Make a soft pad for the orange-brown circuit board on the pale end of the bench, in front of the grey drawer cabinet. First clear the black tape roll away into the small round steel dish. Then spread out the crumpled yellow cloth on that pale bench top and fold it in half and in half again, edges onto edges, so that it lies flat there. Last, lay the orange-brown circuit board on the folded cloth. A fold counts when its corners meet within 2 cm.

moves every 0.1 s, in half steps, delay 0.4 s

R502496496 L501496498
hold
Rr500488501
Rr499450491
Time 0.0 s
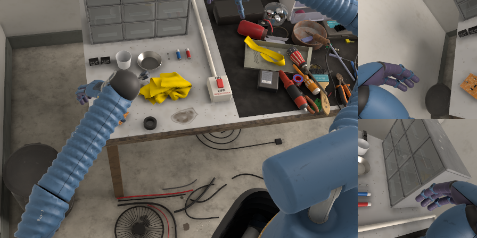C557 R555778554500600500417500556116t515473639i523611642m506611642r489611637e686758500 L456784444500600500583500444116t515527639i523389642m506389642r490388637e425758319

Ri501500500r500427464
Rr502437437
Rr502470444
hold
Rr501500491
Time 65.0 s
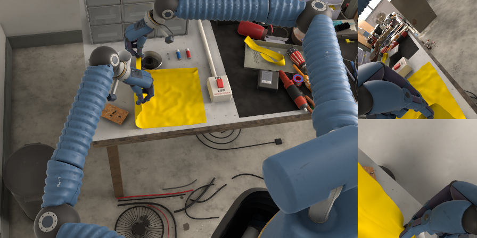C557 R481800514499600500401499485000t515529645i515543643m506535578r490535558e626751517 L486800464500600500402500478000t517464643i515450642m506463568r491464558e438771345

R562540507 L570538509
R562542507 L569542508
R560544506 L565544506
R553538508 L560540506e522524525
R546536505 L552536505
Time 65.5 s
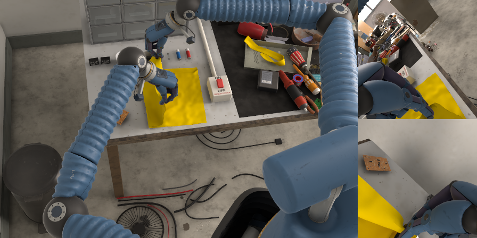C557 R498806517499600500401499485000t515529645i515543643m506535578r490535558e643752516 L505806467500600500402500478000t517464643i515450642m506463568r491464558e442775352

R541534505 L544534504
R536534502 L542532503
R536532502 L540532504
R534530502 L538532503
R535530504 L538532503
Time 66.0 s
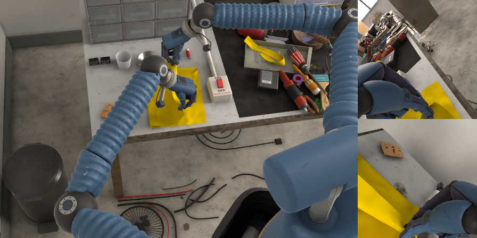C557 R512819520500600500401500485000t515529645i515543643m506535578r490535558e655755513 L521818469500600500402500478000t517464643i515450642m506463568r491464558e447781357

R533530503 L538532503e520518519
R530528502 L534528502i506534479
R525524502 L528522501
R517514501 L520514500
R513508499 L513508499
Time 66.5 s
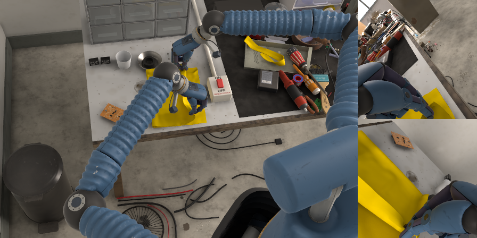C557 R520827521500600500401500485000t515529645i515543643m506535578r490535558e663756510 L530827471500600500402500478000t516464643i515450642m506463568r491464558e451786361

L507502499
hold
L501498498
hold
hold
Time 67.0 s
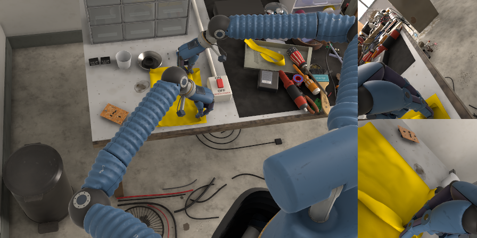C557 R525831521500600500401500485000t515529645i515543643m506535578r490535558e666757509 L535831471500600500402500478000t516464643i515450642m506463568r491464558e453788362

hold
hold
hold
hold
hold
hold
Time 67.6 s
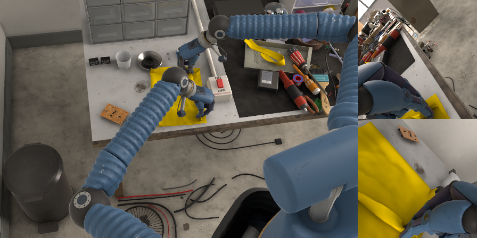C557 R525831521500600500401500485000t515529645i515543643m506535578r490535558e666757509 L535831471500600500402500478000t516464643i515450642m506463568r491464558e453788362

hold
hold
hold
hold
hold
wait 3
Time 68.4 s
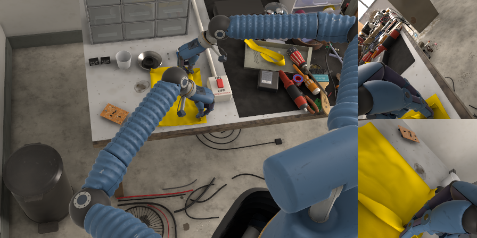C557 R525831521500600500401500485000t515529645i515543643m506535578r490535558e666757509 L535831471500600500402500478000t516464643i515450642m506463568r491464558e453788362

hold
R507496499
R512498498
R516498498
R514496497
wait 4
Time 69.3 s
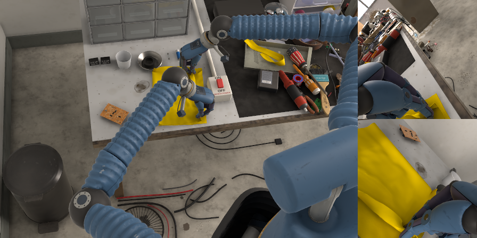C557 R528832522500600500401500485000t515529645i515543643m506535578r490535558e669756508 L535831471500600500402500478000t516464643i515450642m506463568r491464558e453788362

Rt503541492m500500497
R502496496t502533495i506474483r500499502 Lt502470495i505527485m501501500r500501502
Rt501511500i502498495m500499500r501498506 Lt500494501i502507495m501503504r500503507
Rt500493501i499519500m500499502r501497510 Lt499514501i500488500m500502510r500503507
Rt499488500i499522500m500500502r500499507 Lt499519500i500484500m500501506r500504509
Rt498483499i499521500m500500501r500499506 Lt497522499i499483501m500500504r500501507
Rt499491499i500509500r500499504 Lt498510500i500493501m500500503r500501505
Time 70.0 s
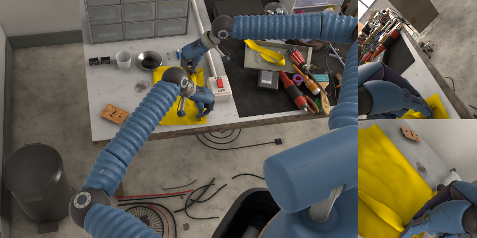C557 R528832521500600500401500485000t515529644i515544643m506535578r491534560e669756508 L535831471500600500402500478000t516464644i515450642m507464569r491465560e453788362

Rt499497500i500501500 Lt498504500
Lm500500503
Ri500498500 Lt499500500i500501500m501500503
hold
Lm501500503
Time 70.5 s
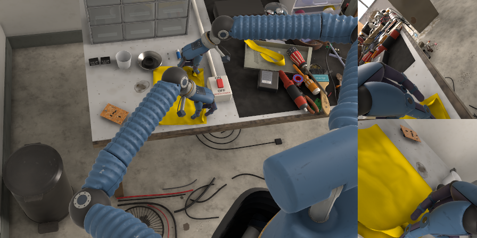C557 R528832521500600500401500485017t516518645i515567642m506534581r491532571e669756508 L535831471500600500402500478017t516483645i515434642m506467576r491469570e453788362

hold
R505496498 L505496498
R511496500 L512498498
R521498502 L522500501
R529500504 L527502503e513488521
R535498504 L529500504t498500499m500499503e509472524
R535496504 L527496503e508470521
R533490503 L523490501e511482520
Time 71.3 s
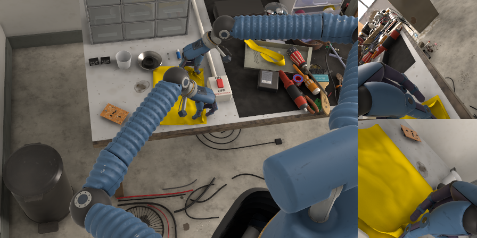C557 R531832522500600500401500485015t516519645i515566642m506534581r491531571e671756507 L538832472500600500402500478017t517482645i515434642m506467577r491469570e454789363

R525480502 L519480502m500499503
R517462501 L513462501t498502500
R507444499 L505444498
R499442497 L491442496500494500500e497488501
R495454496501502498500 L479452493500486500500e491496492
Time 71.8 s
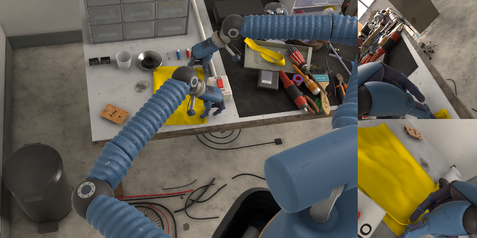C557 R538831523500600500401500485015t516519645i515566642m506534581r491531571e678754504 L543831473500600500402500478015t517480645i515434642m506466578r491469570e455782367

R492470494501506498500 L462468492500476500500
R491484492500510500500 L450476489500468500500
R489490491500510500500 L442482488500464500500
R489492491500510500500 L442484488500462500500
R488492493500510500500 L442486488500462500500
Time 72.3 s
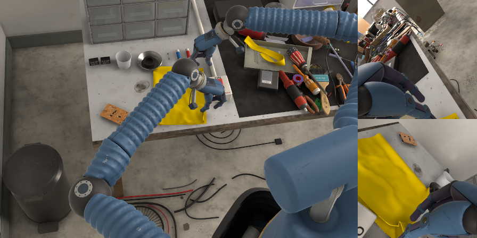C557 R538820523500600500401500488015t516519645i515566642m506534581r491531571e680753503 L539819472500600500406500466017t517482645i515434642m506466579r491469570e452779365

R490492493500510500500 L440486487500462500500e470482459
R490492493500510500500 L442486488500462500500e472478460
R489492491500510500500 L442484488502462501500
R491492492502510501500 L442484488502462501500
R491492492502510501500t499498499m500501500 L442486488500462500500
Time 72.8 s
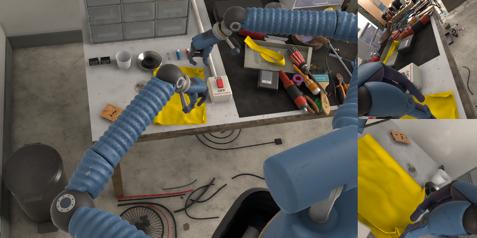C557 R535819522500600500400500497015t516519645i515566642m506534581r491531571e678753504 L523816470500600500423500436017t517482645i515434642m506466579r491469570e442774353

R492492494500508500500 L446492488500462500500
R492494494500508500500 L451500488500462500500
L461512485500464500500
L467524486500464500500t499501499e490504478
L475528487502468501500
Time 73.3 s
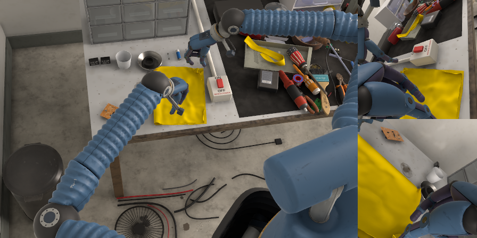C557 R533818520500600500400500505016t516519644i515566642m506534581r491531571e677753505 L509814467500600500446500416017t517482645i515434642m506466579r491469570e436769342

L482520490502476501500
Rm500501501 L490510493499486502500t498502499m500500502
hold
hold
R498498495500506500500t499501499 L504500506
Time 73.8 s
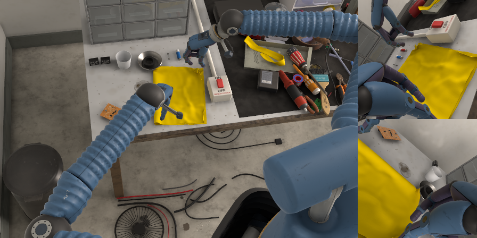C557 R532818520500600500400500507015t516519644i515566642m506534581r491531571e676753505 L501819465501600501473501404015t517480645i515434642m506466579r491469570e433771335

R493502495501514498500t499504499i500496500 L506502516
R492506494499524497500t499507499i500492500 L510506528
R490510493499530497500t499505499i500489500 L510510537
R488510493501532498500t499505499i500489500e478496510 L511512540
R486510492501532498500t499504499i500497499m500500499r500500499e478496510 L511510540
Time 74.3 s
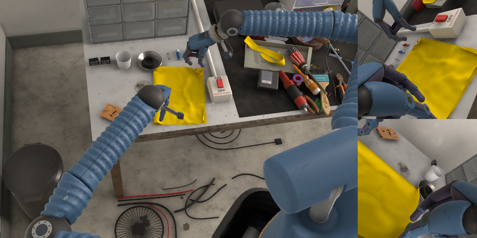C557 R531818520501600500401501514010t516524644i515564642m506535581r491531571e676754505 L501821467500600500476500403015t517480644i515434642m506466579r491469570e433771337

R487508494501532498500t499506499i500497498m500500497r500500497e474502510 L511510540
R488512493499534497500t499500499i500499500m500499500r500500499e474512510 L513510540
R488510493499534497500t499503499i500496499m500499499r500500499e471510512 L511510540t499503499
R488510493501532498500t499497499i500502501m500499501r500500502 L511510540
R488510493501532498500i500499500m500499501 L512512538
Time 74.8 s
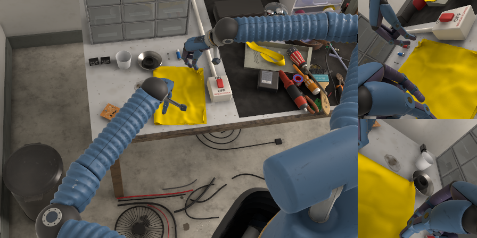C557 R528822519502600499408503539000t516533644i515554641m506536580r491532570e671753507 L504824477500600499475499403015t517480644i515434642m506466579r491469570e438773346

R488512493499530497500i500500501 L511512535e525508537
R492518494501522498500 L509514525e520508528
R495526496501512498500t498497500 L504518515m500500502e514512517
R501528498 L503520503
R504524502 L501516498
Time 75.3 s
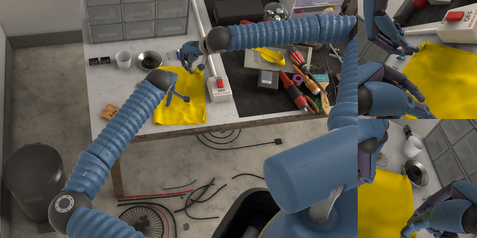C557 R525826518504600496425505566000t517534644i516553642m506535581r491531571e664755510 L507829489500600499475499403015t517480644i515434642m506466579r491469570e444775355

R508514506 L501508498
R513504510 L501502498
R516498513
R517496516 Lt498503499
R515496515 Lt497503500m501500500
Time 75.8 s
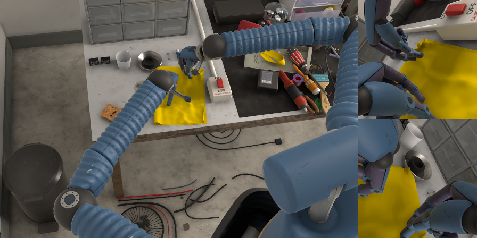C557 R526833519504600496427506568000t516532644i516552642m506535581r491532571e663757510 L507833490500600500475500403015t517480644i515434642m506466580r491469570e446777357

R515496515 Lt497504500
R516496513
R518496514 Lt497503500
R515496515
R515496515m501500499
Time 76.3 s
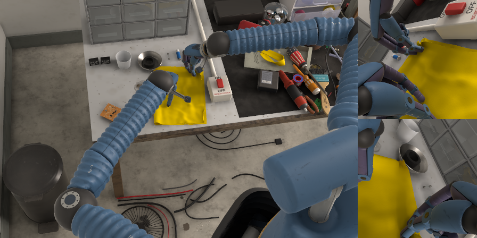C557 R530833523504600496427506568000t516532644i516552642m506535581r491532571e667757509 L507833490500600500476500403017t516482645i515434642m506466580r491469570e446777357

R515496515 Lt496503499
R518496514
R518494514i499500500
R516494513
R514496513
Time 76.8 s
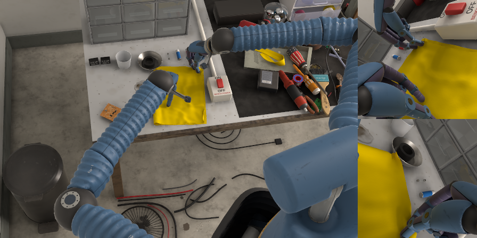C557 R534833528504600496427506568000t516532644i516552642m507535581r491532571e671756507 L507833490500600500476500403018t516483644i515434642m506467580r491469570e446777357

R512496512 Lt496502499
R509492508
R506484502 Lt496501499
R502462496
R501444494 Lt495502499
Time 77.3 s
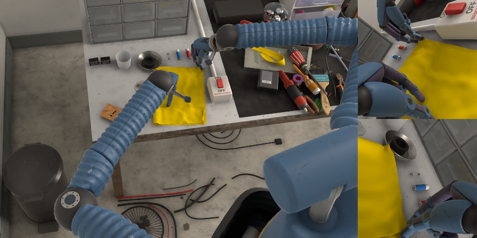C557 R538833531504600496427506568000t516532644i515552642m507535581r491532571e674756506 L507833490500600500476500403018t516483644i515434642m506467580r491469570e446777357

R501442494
R501456494
R500474496m499500500
hold
Rt499499499
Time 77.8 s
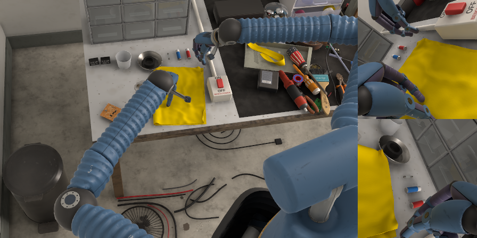C557 R538823531504600496427505568000t516532644i515552642m507535581r491532571e676754505 L507833490500600500476500403017t515482644i515434642m506466580r491469570e446777357

Lt495503499
hold
R499492491502502501500t499495500i501503500 L499494497t495505499i500499500
R497488481502504501500t499491500i501506500 L500486496
R495482465502510501500t499488500i501509500 L499474493t496505499
R492476447503514503500t499486500i500511500 L498462490502502501500t499502500
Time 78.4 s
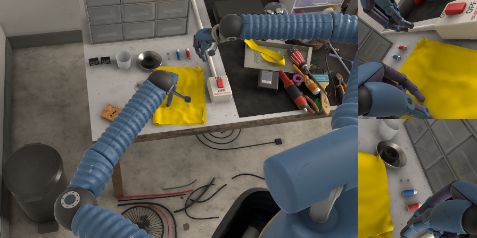C557 R538821531504600496427505568000t516534644i515552642m506535581r491532571e676754505 L507833490500600500476500403017t515482644i515434642m506466580r491469570e446777357

R490476426505518504500t498487500i499509500 L496456485t500501500
R491480409505520504500e476496509 L494458478500502500500
R493490401502520501500t499495499 L489468469500502500500t499500500
R495498400500518500500 L486480461500504500500
R498510399499518497500 L487492455500506500500e482498471
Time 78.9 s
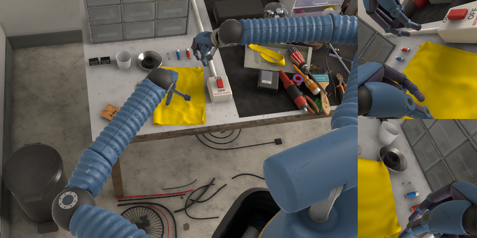C557 R536817518501600499435502576016t516519644i516566642m506534581r491532571e675754506 L507826488500600500475500403019t516484644i515433642m506467580r491469570e444774356

R499514397499518497500 L486498452498506499500e481500468
R500514398499518497500 L486498452498506499500t499501499m500499501e482502466
R500516398497518497500 L486500452e481508463
R501514402497516497500 L487498455500504500500e483506464
R500514413499514497500t499497500 L490500458500504500500e487506470
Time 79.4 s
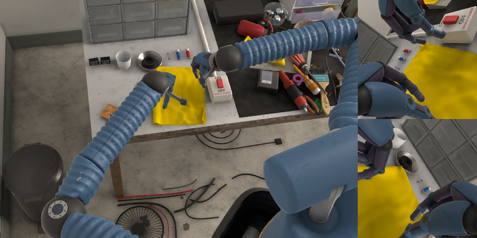C557 R535819492501600499449501586016t516519644i515567642m506534581r491532571e666755509 L503823478500600500471500404019t516484644i515433642m506467580r491469570e439772347

R501508433499510497500 L492498468500504500500e491504476
R501506452499508497500 L494498478e495504487
R501502472 L497498486498502499500
Lm500499501
hold
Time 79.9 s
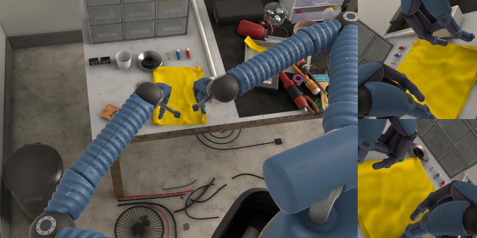C557 R535823471502600497461503592018t515517644i515567642m506534581r491532571e650759514 L500824468500600500467500405017t517482644i515433642m506466580r491469570e434773338

hold
hold
R500502496502500501500 L501502494m500500501
R500512496503500503500 L499512491
R502528496503500503500 L501528494
R503538497 L502536496
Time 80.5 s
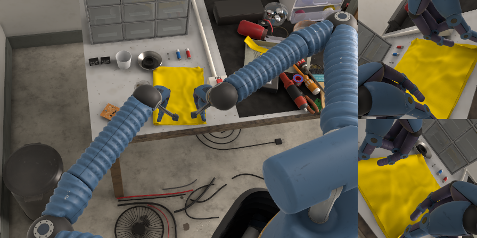C557 R535824469503600497462504592018t515517644i515567642m506534581r491532571e647759515 L500824467500600499467499406017t517482644i515433642m506465580r491469570e434773337

R502536496501500503500 L501534498
R501528498 L499526497
R501516498e498502499 L502516496
R501508498 L502508496
hold
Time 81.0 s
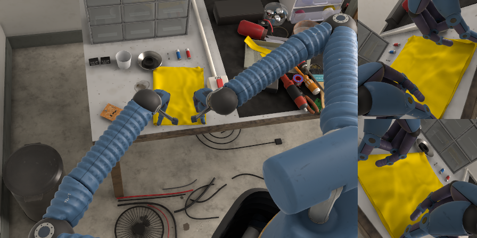C557 R535830469501600499462502592018t515517644i515567642m506534581r491532571e647763514 L500831466500600499467499406017t517482644i515433642m506466580r491469570e434777336

hold
Rt499503500i500497500m501500499 Lt498497500i500503500m501500500
Rt500505500i500496500 L501502498t498495500i500505500
Ri500496500
Rt499505500i500496500 Lt498495500i500504500
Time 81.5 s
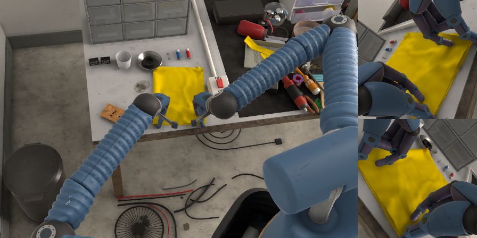C557 R535834469500600499462501592018t515517644i515566642m506534581r491532571e647763514 L499834466500600500467500406017t517482644i515433642m506466580r491469570e434779335

Rt499505500i500496500 Lt498495500i500504500
R500500496t499505500i500496500 Lt498495500i500504500
Rt499505500i500496500 Li500504500
Rt499505499i500496500 Lt498495499i500504500
R501502498i500496500 Li500504500
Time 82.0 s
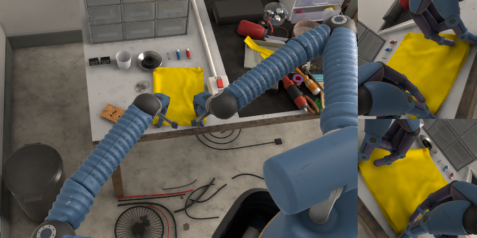C557 R535834469500600499462501592011t516522644i515562642m506534581r491532571e647763514 L500834466500600500467500406011t517477645i515438642m507465580r491469570e434779335

Rt499505499i500496500 Lt499495499i500505500
R502500496t499505499i500496500 Lt499495499
R502500496t498505499i499501500 Lt499495499i499500500
Rt498505499 Lt498495499
Rt498505499 Lt498495499i500499500
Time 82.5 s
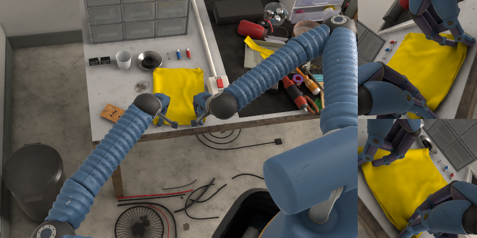C557 R535834469500600499462501592002t516529644i516557642m506535580r491532571e646763514 L500834466500600500467500406003t517471644i515443642m507465580r491469570e434779336

Rt499505499 Lt498495499
R501502498t499505499 Lt498495499
Rt499505499 Lt498495499
Rt499505499i500502501 L499502497t498495499
Lt498495499i499499500
Rt499507499i501496499r500500499 Lt499493499i500506498
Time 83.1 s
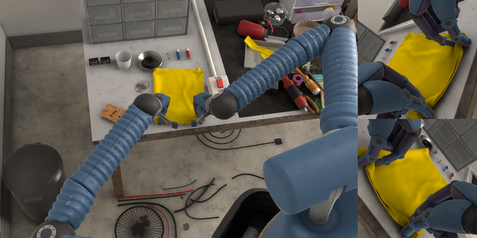C557 R535834469500600499462501592000t516536643i515557641m506535580r491532571e646763514 L500834466500600500467500406000t517464643i516442642m507464580r491469570e434779335

Rt500521496i502482493m500499496r500500497 Lt500479496i502519492m500501497r500499497
Rt502535492i504471486m500500496r500500496 Lt502465491i504530485m500500496r500500496
R502500496t502539489i504468483m500500496r500500496 Lt503461490i505533483r500500496
Rt502539489i505468483m500500496r500501496 Lt503461489m500500496r500499496
Rt503539489i506468484m500500496r500501496 Lm500500496r500499496
Rm500500496r500501496
Ri505467483m500500496r500501497 Lm500500496r500499497
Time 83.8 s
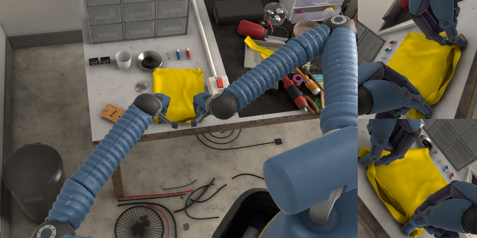C557 R535834469500600499462501592000t516541643i514556641m507535578r491532567e646763514 L500834466500600500467500406000t516460643i515444641m507464579r491468567e434779336

Rr500501497 Lr500499497
Rm500500496r500501497 Lr500499497
R501496498r500501497 L499498497m500500496r500499497
R501490498499500497500m500500496r500502498 L499490497
R501480498 L499480497r500498498
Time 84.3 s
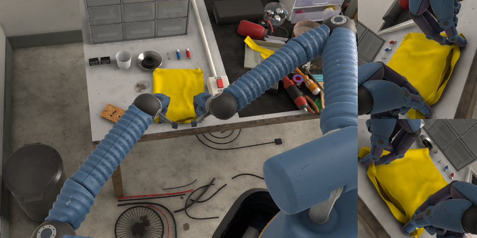C557 R535834469500600499462501592000t516541643i515556641m506535576r491533561e646763514 L500834466500600500467500406000t515459643i514444641m507464577r491466561e434779336

R501468498497500497500m500500496 L499468497i506533483m500500496
R502462496 L500462496
R501468498499500497500m501500496 L501468498
R499478497499500497500 L501478498m500500496
R499488497m501500496
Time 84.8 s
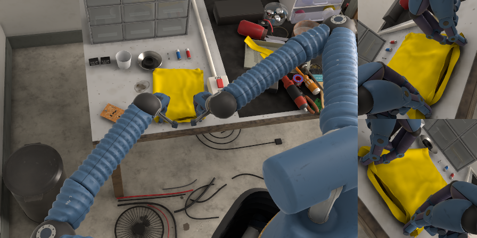C557 R535831469502600498462502592000t516541643i514557641m506535574r491536558e646762514 L500831466500600499467499406000t515459643i514444641m506463577r491464558e434778336

hold
R501496498 L501496498m500500496
Rm500500496
hold
Lm500500496
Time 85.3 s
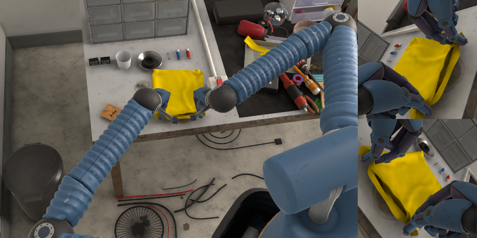C557 R535827469503600497462504592000t516541643i514557641m507535572r491536558e646761515 L500827466500600499467499406000t515459643i514444641m506463576r491464558e434775336

hold
Rm500500496
Lm500500496
hold
hold
Rm501501497 Lm501500496
hold
hold
Rm500501497 Lm500500496
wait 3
Rm501501497 Lm501500496
hold
R502496496 L501496494
R501496494 L500496489
R500496489499502497500 L501494483
R497494486 L500494476
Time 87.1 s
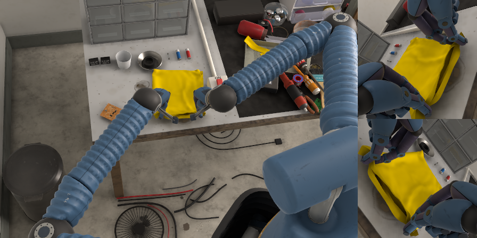C557 R535827469503600497462504592000t516541643i514557641m507535569r491536558e646761515 L500827466500600499467499406000t515459643i514444641m507464571r491464558e434775336

R496492483499500497500 L499494471
R497492481499500497500 L499494471
R499494487 L501494477
R499496491499500497500 L501494483e497496492
R501496494 L500496489
